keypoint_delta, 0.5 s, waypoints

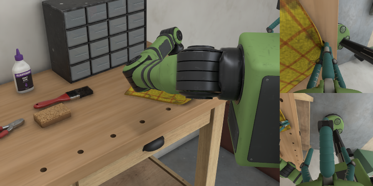R 430 411 956, 0 100 0, 100 0 -9, 102. L 183 667 1113, 35 92 -16, 84 -39 -39, 5. Camera 686, 0 51 86, 100 1 0

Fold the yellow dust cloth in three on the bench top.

R499500501500501500500501501 L505500487509493496519491492
